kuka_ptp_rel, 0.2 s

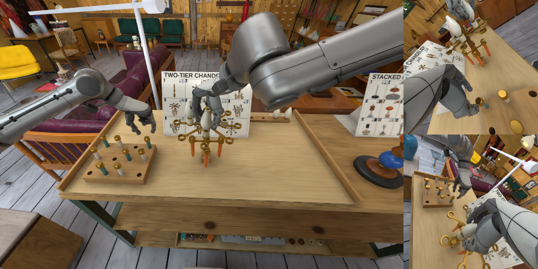R joints 120 59 -98 137 75 -47 71, 494 5 1063, 0 -2 -100, 72 70 -1, 38, tips 14 24 134, 26 78 135, 7 78 135, -11 44 70. L joints 49 68 -34 116 101 -71 -22, 582 245 938, 0 0 -100, -26 97 0, 21, tips 14 -25 135, 16 -78 136, 7 -47 80, -11 -44 71. Torso joints 629. Base. Camera 139 4 1334, 74 3 -67, 4 -100 0

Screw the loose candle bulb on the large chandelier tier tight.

R: PTP_REL {A1 -2.23, A2 1.09, A3 3.24, A4 -4.49, A5 17.89, A6 6.66, A7 -32.52}
R: GRIP(38.5)
R: SET_ring({ring_x 0.0, ring_y -0.9, ring_z 1.2})
L: PTP_REL {A1 0.08, A2 -0.04, A3 -0.02, A4 -0.07, A5 0.01, A6 -0.06, A7 0.01}
